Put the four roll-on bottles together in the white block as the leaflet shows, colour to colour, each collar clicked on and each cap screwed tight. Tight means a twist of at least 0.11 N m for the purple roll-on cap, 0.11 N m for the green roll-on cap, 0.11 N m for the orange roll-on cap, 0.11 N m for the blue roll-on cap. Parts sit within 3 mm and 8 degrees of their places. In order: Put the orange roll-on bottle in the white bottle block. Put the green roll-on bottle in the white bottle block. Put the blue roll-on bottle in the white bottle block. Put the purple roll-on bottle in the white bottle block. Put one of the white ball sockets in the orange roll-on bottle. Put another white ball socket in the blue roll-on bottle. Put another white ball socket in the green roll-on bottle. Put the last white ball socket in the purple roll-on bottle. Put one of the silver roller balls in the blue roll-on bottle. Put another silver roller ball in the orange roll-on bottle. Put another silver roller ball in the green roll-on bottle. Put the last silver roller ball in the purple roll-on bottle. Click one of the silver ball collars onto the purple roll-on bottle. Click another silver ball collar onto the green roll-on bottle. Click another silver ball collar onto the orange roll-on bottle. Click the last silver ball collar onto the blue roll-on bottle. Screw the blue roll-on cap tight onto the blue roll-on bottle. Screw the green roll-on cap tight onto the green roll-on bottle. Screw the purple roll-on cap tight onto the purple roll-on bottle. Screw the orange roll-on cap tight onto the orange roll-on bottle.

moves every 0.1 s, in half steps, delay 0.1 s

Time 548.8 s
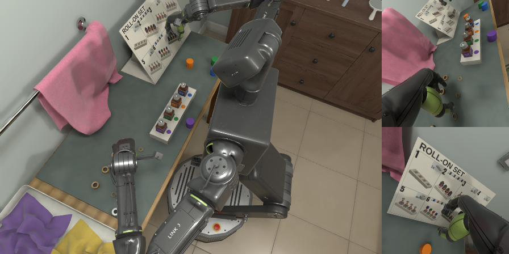C560 R493711487500600499422500563033t515523624i523571625m506571625r490541566l479539560e587660491 L458731345498600500525500403028t515483624i515424625m506457574r490459566l479461559e483680248

L475514423
L473514423
L473516421
L476522419
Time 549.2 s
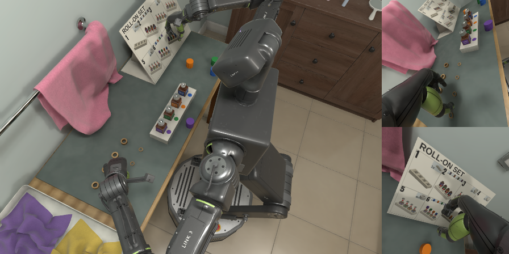C560 R493711487500600499422500563033t515523624i523571625m506571625r490541566l479539560e587660491 L453735328498600500525500403028t515483624i515424625m506457574r490459566l479461559e496677240

L477532422
L480542427
L486544436
L488540449
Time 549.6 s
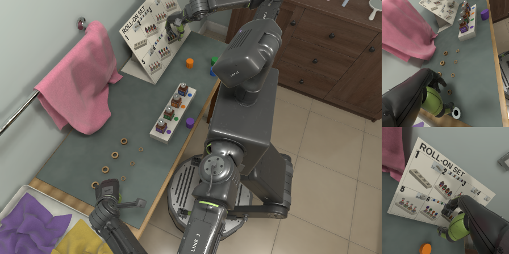C560 R493711487500600500422500563033t515523624i523571625m506571625r490541566l479539560e587660491 L448741311498600500525500403028t515483624i515424625m506457574r490459566l479461559e504674237

L493528465
L495514480
L498504491
hold
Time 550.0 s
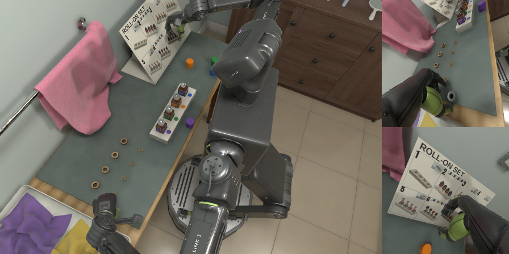C560 R493711487500600500422500563033t515523624i523571625m506571625r490541566l479539560e587660491 L446748303498600500525500403028t515483624i515424625m506457574r490459566l479461559e505674236

hold
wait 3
L498500501
hold
L499500502
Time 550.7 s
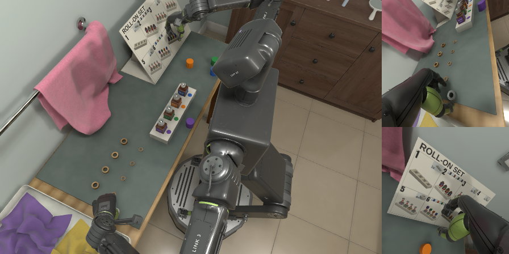C560 R493711487500600500422500563033t515523624i523571625m506571625r490541566l479539560e587660491 L446748303498600500525500403028t515483624i515424625m506457574r490459566l479461559e505674236

hold
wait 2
L500502500
L498506499
L498508499
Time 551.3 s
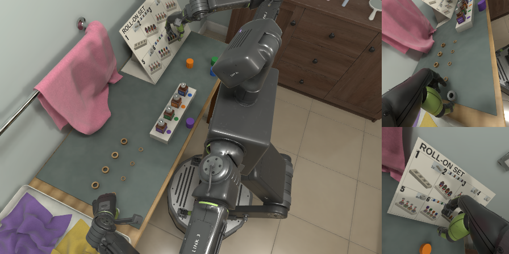C560 R493711487500600500422500563033t515523624i523571625m506571625r490541566l479539560e587660491 L446748303498600500525500403028t515483624i515424625m506457574r490459566l479461559e505674236

L498510499
L499510502
L500510500
L500510500
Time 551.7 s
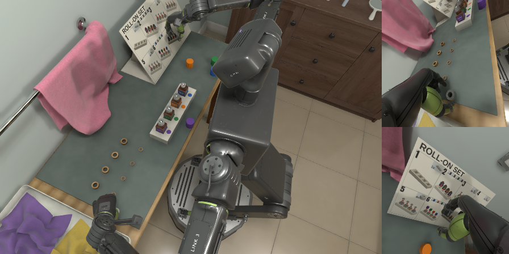C560 R493711487500600500422500563033t515523624i523571625m506571625r490541566l479539560e587660491 L445751303498600500525500403028t515483624i515424625m506457574r490459566l479461559e504675237

L500512500
L500510500500502500500
L500506500
L500504500
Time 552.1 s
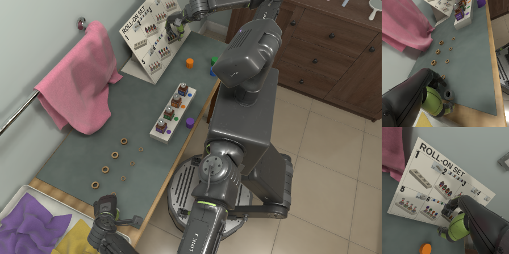C560 R493711487500600500422500563033t515523624i523571625m506571625r490541566l479539560e587660491 L446753303498600500524500403028t515483624i515424625m506457574r490459566l479461559e503675237

hold
hold
Lt500497500i500503500
Lt500495500i500505500
hold
